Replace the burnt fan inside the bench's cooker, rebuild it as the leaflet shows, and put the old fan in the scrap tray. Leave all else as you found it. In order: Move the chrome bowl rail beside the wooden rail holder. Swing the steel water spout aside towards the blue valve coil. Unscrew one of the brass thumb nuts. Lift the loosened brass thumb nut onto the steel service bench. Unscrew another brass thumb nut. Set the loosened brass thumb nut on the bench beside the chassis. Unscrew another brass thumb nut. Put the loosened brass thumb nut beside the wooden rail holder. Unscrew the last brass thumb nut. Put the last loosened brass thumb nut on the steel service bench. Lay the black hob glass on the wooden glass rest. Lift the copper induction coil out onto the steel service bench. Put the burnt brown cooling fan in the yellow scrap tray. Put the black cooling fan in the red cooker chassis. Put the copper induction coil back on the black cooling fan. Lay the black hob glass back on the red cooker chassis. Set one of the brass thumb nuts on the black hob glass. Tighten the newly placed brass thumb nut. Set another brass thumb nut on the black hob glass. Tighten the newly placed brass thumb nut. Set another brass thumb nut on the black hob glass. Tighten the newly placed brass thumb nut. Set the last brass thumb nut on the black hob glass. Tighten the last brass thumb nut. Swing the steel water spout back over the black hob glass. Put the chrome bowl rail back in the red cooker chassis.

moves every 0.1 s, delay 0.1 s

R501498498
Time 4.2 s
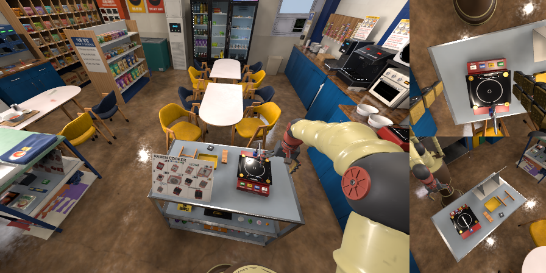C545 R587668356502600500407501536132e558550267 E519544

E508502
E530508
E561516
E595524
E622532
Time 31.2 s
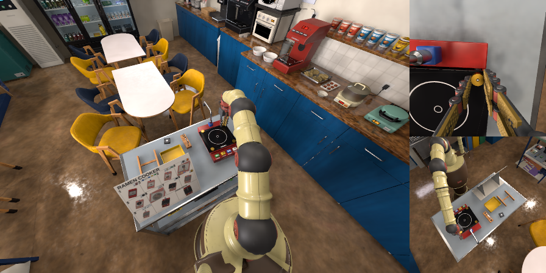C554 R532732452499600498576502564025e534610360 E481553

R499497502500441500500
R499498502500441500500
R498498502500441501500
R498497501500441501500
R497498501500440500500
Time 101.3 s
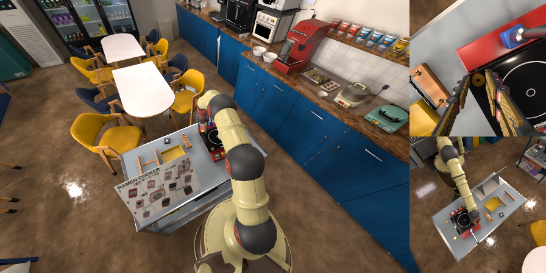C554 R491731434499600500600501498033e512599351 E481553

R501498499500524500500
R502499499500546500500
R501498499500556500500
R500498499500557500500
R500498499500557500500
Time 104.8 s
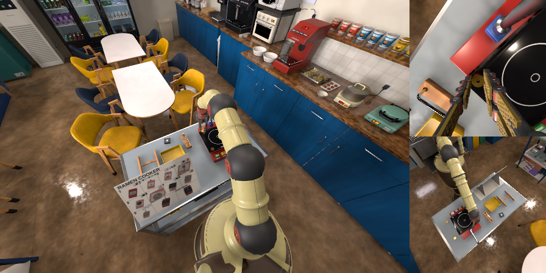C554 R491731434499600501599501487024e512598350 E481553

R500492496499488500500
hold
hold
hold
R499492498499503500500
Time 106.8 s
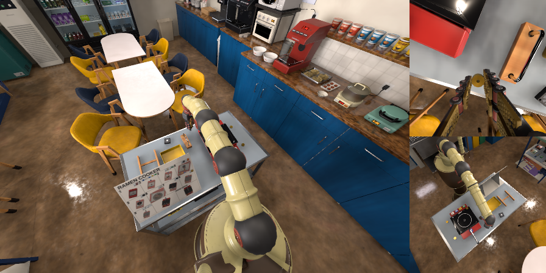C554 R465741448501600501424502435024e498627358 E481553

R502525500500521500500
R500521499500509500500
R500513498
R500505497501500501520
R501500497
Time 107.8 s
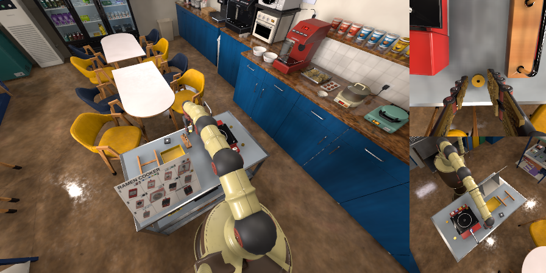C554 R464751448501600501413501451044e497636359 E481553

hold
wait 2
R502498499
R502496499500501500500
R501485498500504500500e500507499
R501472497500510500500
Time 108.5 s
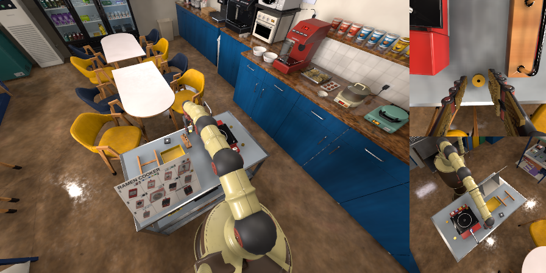C554 R464749448501600501411501454044e498635358 E481553

R502462497500525500500
R504459495500539500500
R510464487500547500500
R517473477500551500500
R523480470499552500500
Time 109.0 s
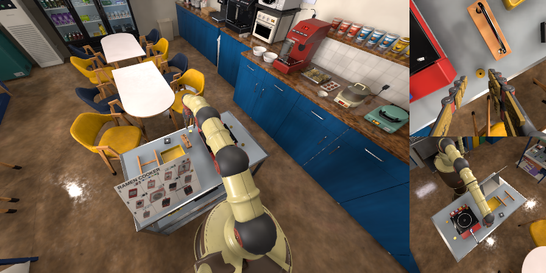C554 R467732442501600501403501524044e500613354 E481553

R526484466499552500500
R530489464499553500500
R532492462499553500500
R533493460499552500500
R534492459499552500500
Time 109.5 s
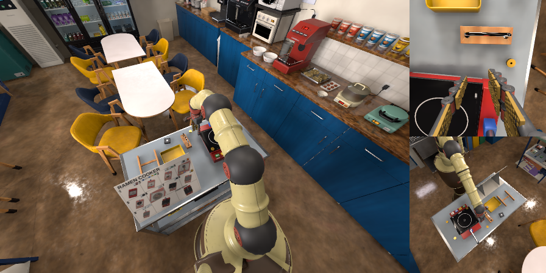C554 R482726424501600500467501594044e508591344 E481553

R533493459499552500500
R532493459499552500500
R532494460499553500500
R531493461499552500500
R531495464499549500500
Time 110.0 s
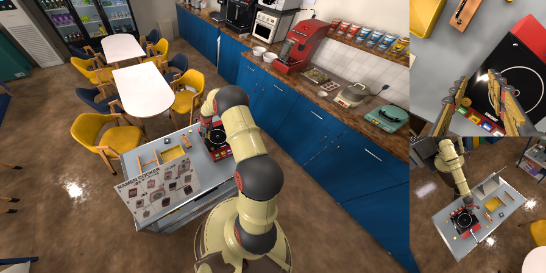C554 R499723404499600500561501579044e517576333 E481553

R528498468499544499500
R520506477499531499500
R511514486499517500471
R504519494499507500500
R501518498
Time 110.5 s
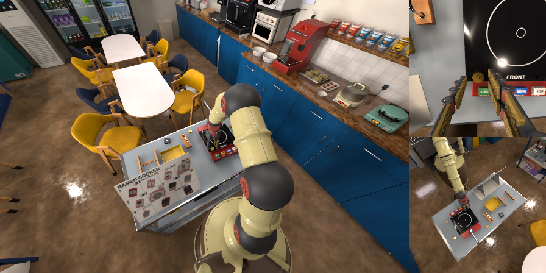C553 R508729394498600499592502540044e521575331 E481553

R500510498
hold
hold
hold
hold
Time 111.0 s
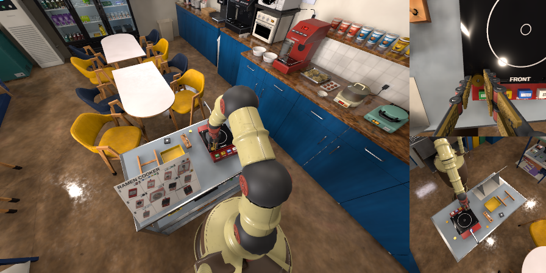C554 R508732393499600499592502540025e521577331 E481553

hold
R500498499500476500500
R500499499500451500500
R500499499500442500500
R500499499500441500500
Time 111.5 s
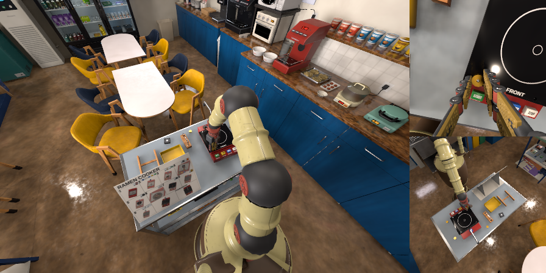C554 R508732393499600498555502584024e520577332 E481553

R500500499500441500500
R499500499500441500500
R499500499500441500500
R500500499500441500500
R499500499500441500500
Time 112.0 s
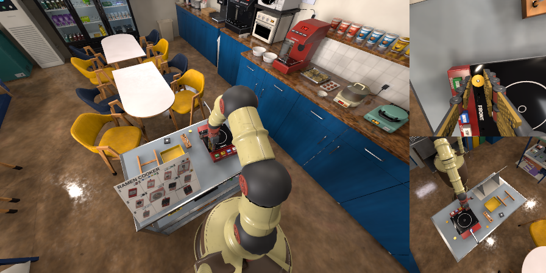C554 R507732392501600499449502586024e520577332 E481553

R499500498500441500500
R499500498500441500500
R499501498500441500500
R499501498499441500500
R499500497499441500500
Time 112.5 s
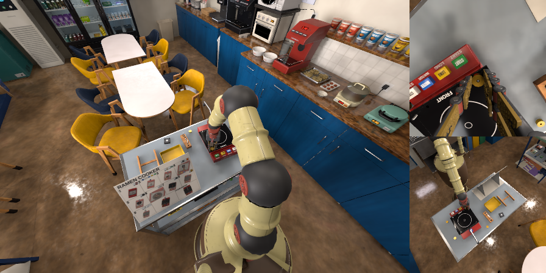C554 R508732391502600501400502492024e520577332 E481553

R499500497500441500500
R500500497500441500500
R500500497500441500500
R500500497500442500500
R500500497499442500500
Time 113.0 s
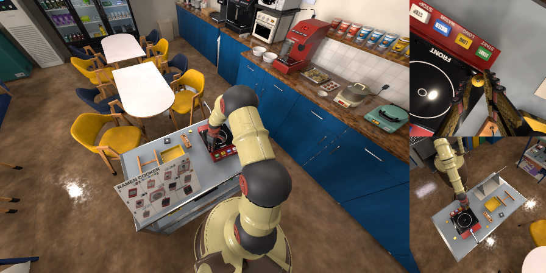C554 R509732392500600502463502407024e521576332 E481553

R500499497500441500500
R500499497500441500500
R500499498500441500500
R500499498500441500500
R500499498500441500500
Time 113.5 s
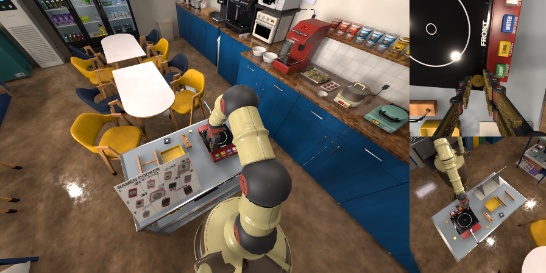C554 R509731393498600501567502426024e521576332 E481553

R500500498500441500500
R500500498500445500514
R500500498500466500509
R500500498500488500500
hold
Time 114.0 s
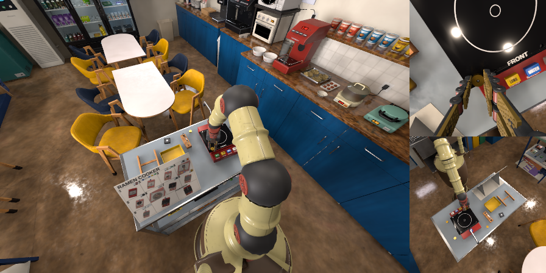C554 R509732393498600499600502492026e520577332 E481553

hold
hold
R501498499500504500510
R502498499500525500500
R502498499500547500500
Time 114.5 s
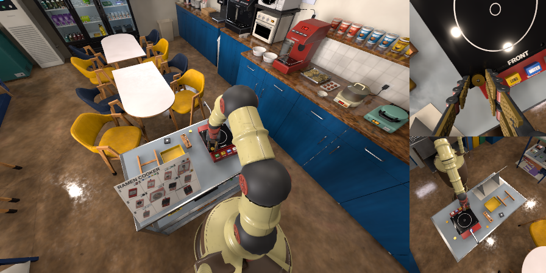C554 R509732393498600500597501477033e521577332 E481553

R501498499500557500500
R501498499500558500500
R500498499500558500500
R500498499500558499500
R500498499500559499500
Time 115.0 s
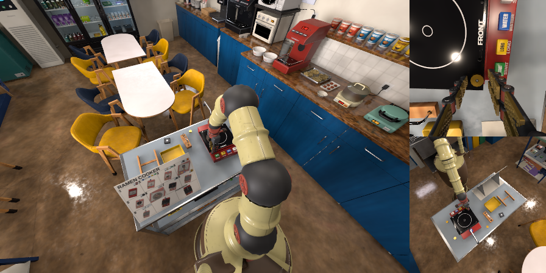C554 R510732392499600501524501403043e520576332 E481553

R500498499500559500500
R501499499500558500500
R501499499500558500500
R501499499500559500500
R500498499500559500500
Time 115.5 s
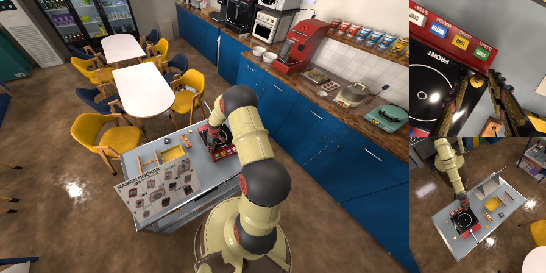C554 R509732391501600501424501435043e520576332 E481553

R500498499500558500500
R500498499500558500500
R500498499500558500500
R501498499500558500500
R501498499500559500500
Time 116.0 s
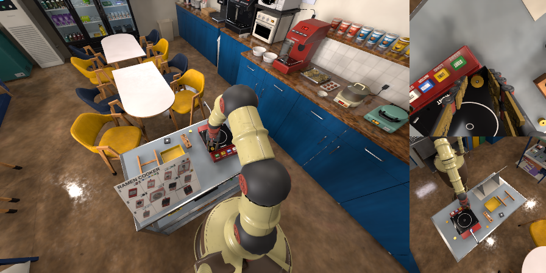C554 R508731391501600499408502539043e521576332 E481553

R501499499500559500500
R500499499500558500500
R500498499501558500500
R500498499501558500500
R500498499500558500500
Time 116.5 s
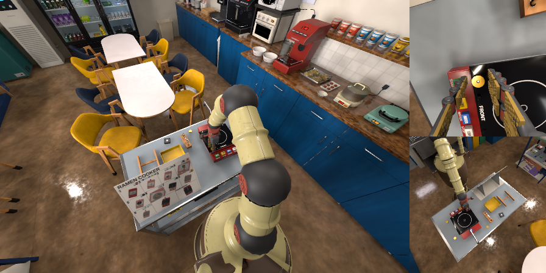C554 R507731392500600499494501600043e520576332 E481553

R501499499500559500500
R501499500500559500472
R501499499500558500500
R501498499500554500500
R501498499500534500500
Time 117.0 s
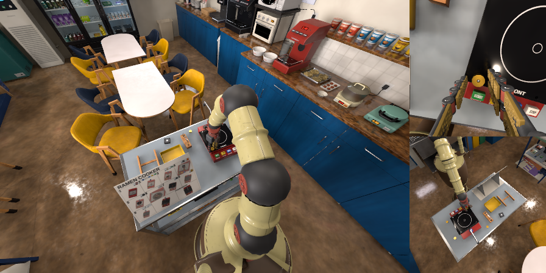C554 R508732393499600499585502552038e521576332 E481553

hold
hold
R500499498500500500500
hold
hold
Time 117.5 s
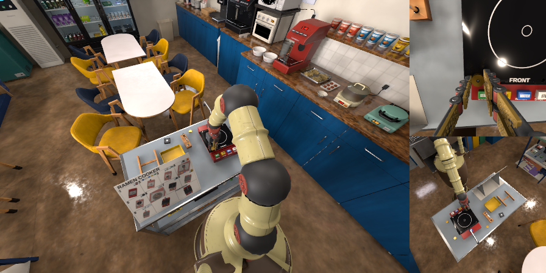C554 R508732393499600499591501542025e520576332 E481553

R500499498500475500500
R500499498500450500500
R500499498500442500500
R500500498500441500500
R500499498500441500500
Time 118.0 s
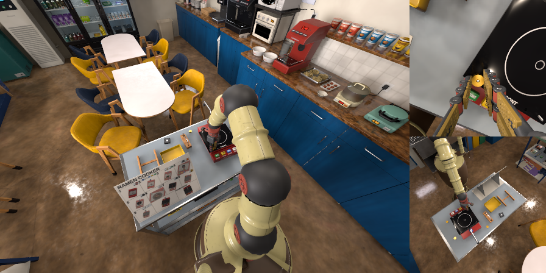C554 R508732393500600499532501595024e520576332 E481553

R500499498500441500500
R500499498500441500500
R500499498500441500500
R500499498499441500500
R500499498499441500500
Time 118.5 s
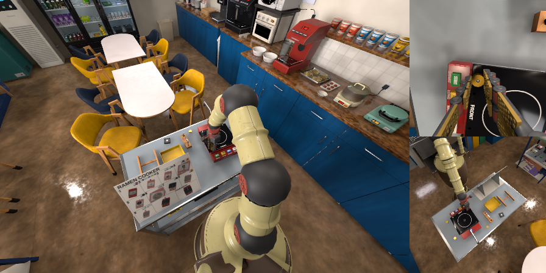C554 R508731392502600500430501571024e520576332 E481553

R499499498499441500500
R499499498500441500500
R499499498500441500500
R499499498500441500500
R499499498499441500500
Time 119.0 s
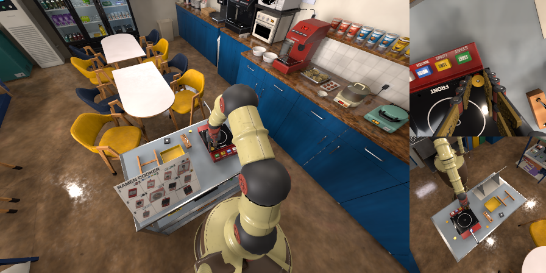C554 R508731391501600501405502469024e520576332 E481553

R499499498499441500500
R499499498500441500500
R499499497500441500500
R499499498500441500500
R499498498500441500500
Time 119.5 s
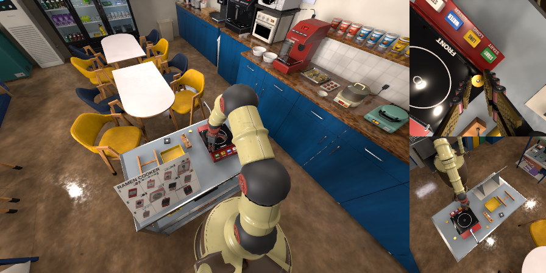C554 R509731392500600502486502401024e520576332 E481553

R499499498500441500500
R499499498500441500500
R499499498500441500500
R499499498500441500500
R499499498500441500500
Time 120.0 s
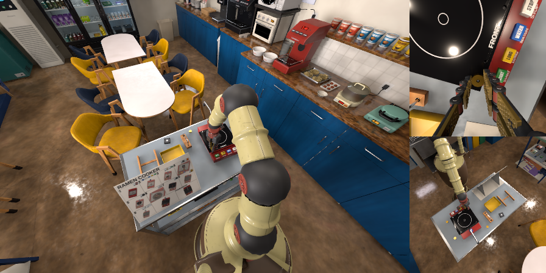C554 R509731393499600501582502443024e520576332 E481553

R499499498500445500514
R499499498500466500509
R499499498500488500500
hold
hold
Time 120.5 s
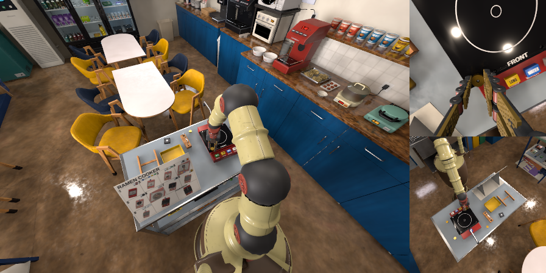C554 R509731393499600500600501492028e520576332 E481553

hold
R501498500500504500510
R501498500500525500500
R501499499500547500500
R501498499500556500500
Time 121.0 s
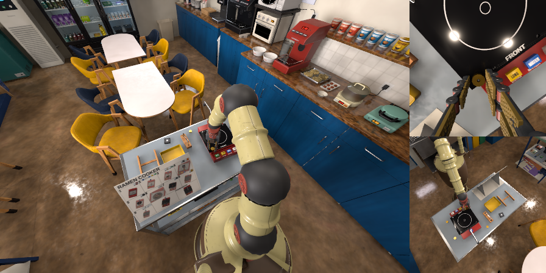C554 R509732393499600500590501457034e520576332 E481553

R501498498500558500500
R501498499500559500500
R501499499500559500500
R500499499500558500500
R500499499500558500500
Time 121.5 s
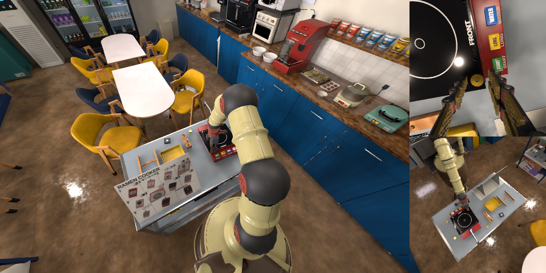C554 R509732392499600501502501400043e520576332 E481553

R500498499500558500500
R501498500500558500500
R501498500500559500500
R501498499500559500500
R500498499500558500500
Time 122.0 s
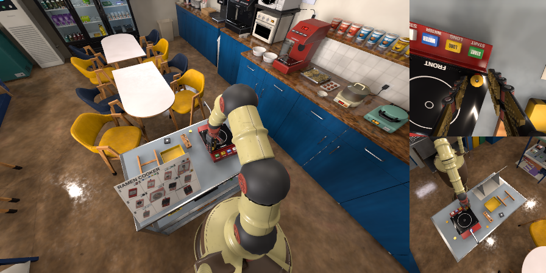C554 R509732391501600501411501454043e520576332 E481553

R500498499500558500500
R500499499500558500500
R501499499500558500500
R501498499500559500500
R501498499500559500500
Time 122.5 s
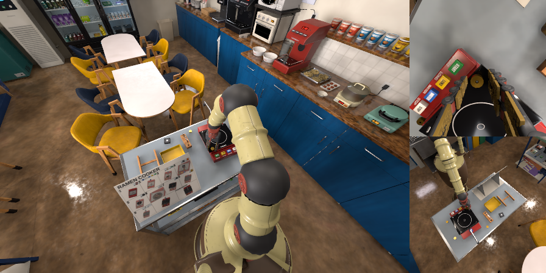C554 R508732391502600499419502559043e520576332 E481553

R501498499500558500500
R501498499500558500500
R501498499500558500500
R501499499500559500500
R500499499501559500500
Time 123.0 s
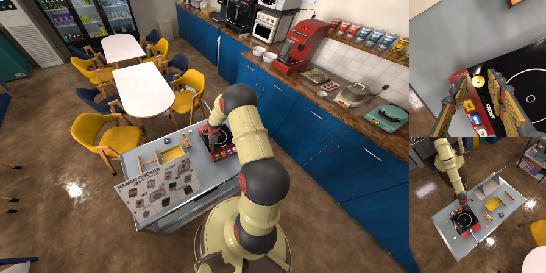C554 R508732392500600498516502599043e520576333 E481553

R500499499501558500472
R500498499500558500500
R501498499500554500500
R501498499500534500500
R500499499
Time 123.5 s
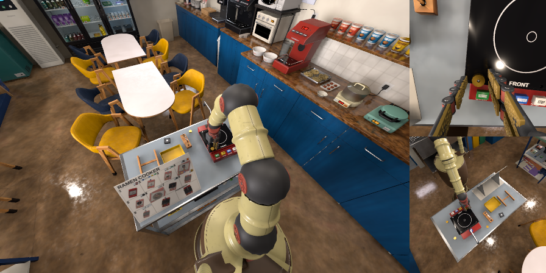C554 R508732393499600499590502544041e520576333 E481553

hold
hold
hold
Re500506496
hold
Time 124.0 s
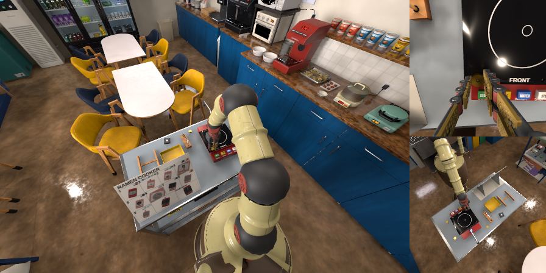C554 R508732393499600499590501543024e520576332 E481553

hold
hold
R499498499500476500500
R499498499500451500500
R499498499500442501500
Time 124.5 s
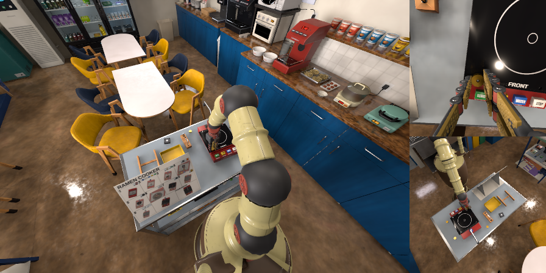C554 R508732393500600498570501571024e520577332 E481553

R499498499500441501500
R499498499500440501500
R499498499500440501500
R499498498500441501500
R499498498500441500500
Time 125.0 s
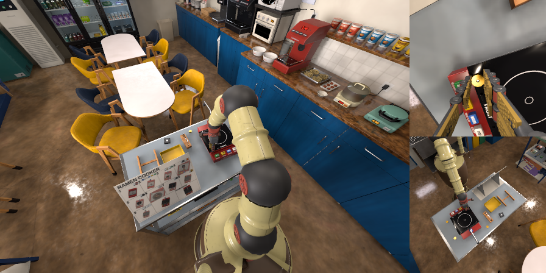C554 R508732392501600499468501595024e520577332 E481553

R499498498500440500500
R499498497500440500500
R499498497499441500500
R499498497499441500500
R499498497499440500500
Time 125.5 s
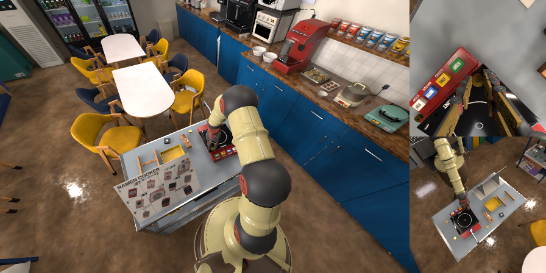C554 R508732391502600501401502513024e520576331 E481553

R500498497499440500500
R500498497499441500500
R500498497499441500500
R500497497500440500500
R500497497500440500500
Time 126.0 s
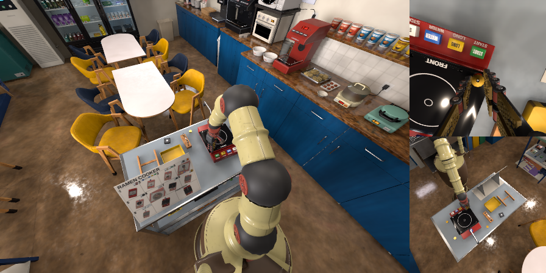C554 R509732391500600502444502417024e521576331 E481553

R500497498499441499500
R501497498500441499500
R501497498500440500500
R501497498500441500500
R501498498500441500500
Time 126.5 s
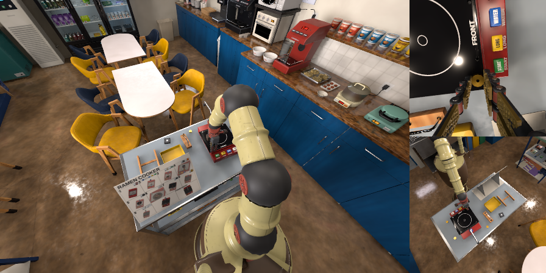C554 R510731392499600501549502413024e521576331 E481553

R501498498500441500500
R500498498500441500500
R500498498500445500514
R500498498500466500509
R500498498500488500500
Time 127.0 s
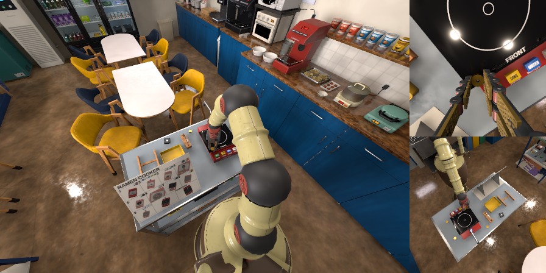C554 R509731393498600500600502490025e520576332 E481553

hold
hold
hold
R501499500500504500500
R501498499500524500500
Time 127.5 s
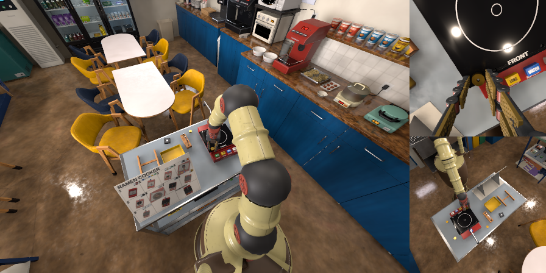C554 R509731393499600500599501490033e521576332 E481553

R501498499500546500500
R500498499500556500500
R500499499500558500500
R501499499500558500500
R501499499500557500500
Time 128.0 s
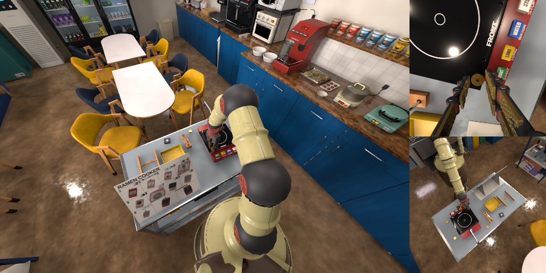C554 R510731392499600501546501411033e521576332 E481553

R501499500500557500500
R501498500500558500500
R501498499500558500500
R500498499500557500500
R500498499500557500500
